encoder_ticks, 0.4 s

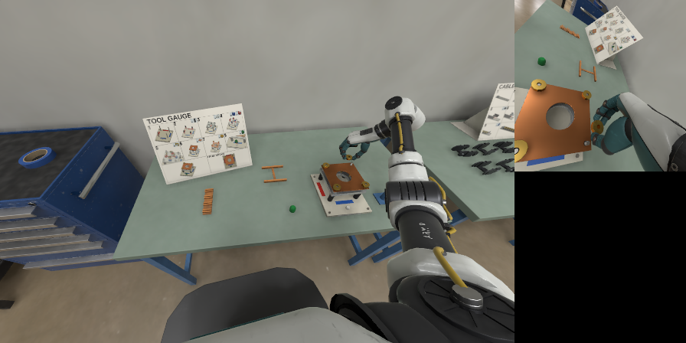R joints 48 45 56 67 -100 -71, 509 -516 996, 0 0 -100, 57 82 0, 19, tips 14 29 124, 24 63 125, 6 63 125, -10 43 56, -22 42 51. Torso joints 402. Base. Head -12 48. Camera 79 -30 1502, 64 -13 -75, -21 -98 -1
2590,2555,2687,2811,915,1245,19,14,29,124,24,63,125,6,63,125,-10,43,56,-22,42,51,402,0,0,2048,1911,2594

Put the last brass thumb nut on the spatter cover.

2584,2555,2701,2813,915,1254,4,16,47,118,23,54,122,6,53,121,-10,43,56,-22,42,51,402,7,-15,2035,1911,2594
